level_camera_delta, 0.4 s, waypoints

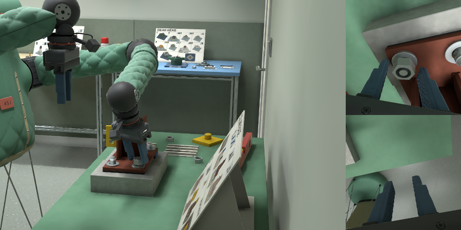R -263 266 1221, 0 100 0, -15 0 -99, 28. L -98 500 1453, 19 95 24, -79 0 61, 44. Camera 602, 0 24 97, 100 -2 0

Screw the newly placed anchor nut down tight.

R500500500 L501500500500445500500
